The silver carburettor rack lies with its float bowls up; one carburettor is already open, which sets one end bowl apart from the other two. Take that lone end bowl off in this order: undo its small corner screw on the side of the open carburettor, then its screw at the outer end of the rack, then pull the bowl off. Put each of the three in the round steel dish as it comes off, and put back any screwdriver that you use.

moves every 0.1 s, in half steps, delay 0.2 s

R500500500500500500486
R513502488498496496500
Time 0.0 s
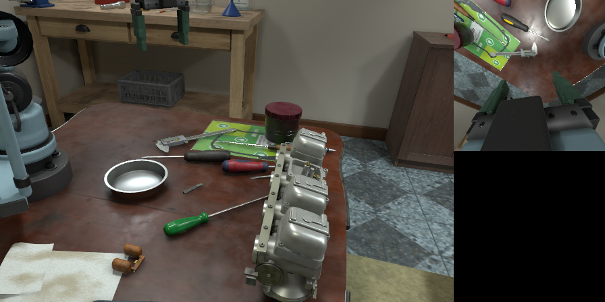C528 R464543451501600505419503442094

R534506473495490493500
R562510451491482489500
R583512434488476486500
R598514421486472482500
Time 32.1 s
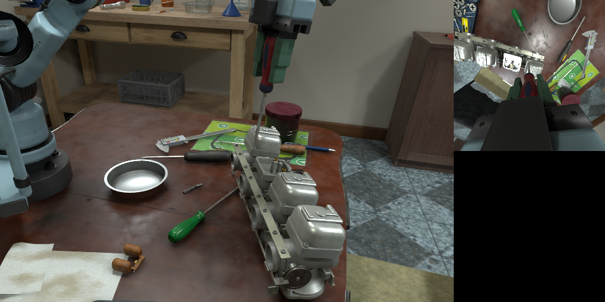C528 R517544395488599496442496581031

R500502500513394505500
R500502500514382507500
R500502500516378507500
R500502500516376508500
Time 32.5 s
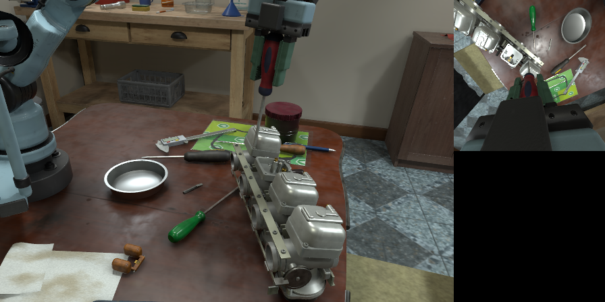C528 R517545395488599496409491541031

R500502500515378509500
R498502501514378507500
R498502501516378507500
R500502500515378509500
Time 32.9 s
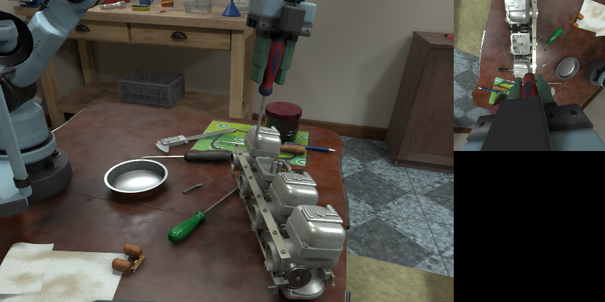C528 R517545395487599495411486457031

R500502500515378509500
R500502500514378507500
R500502500514378507500
R500502500514378507500
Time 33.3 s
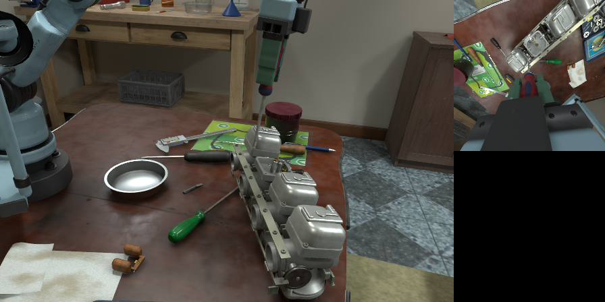C528 R517545395488599494476491403031

R500502500514378507500
R500502500514378507500
R500502500514378507500
R500502500514378507500
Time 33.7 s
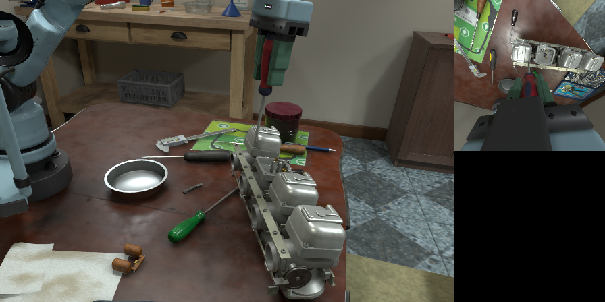C528 R517545395489599493558501418031

R500502500514378507500
R500502500514378507500
R500502500514380507500
R500502500514380507500
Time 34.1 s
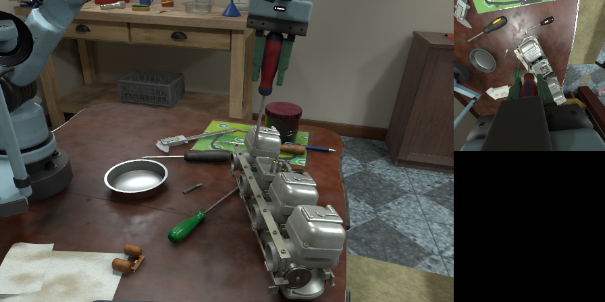C528 R518545395490599494599510492031

R500498500511404506500
R503490501506448504500
R503488501500510500500
R502492499491570495500
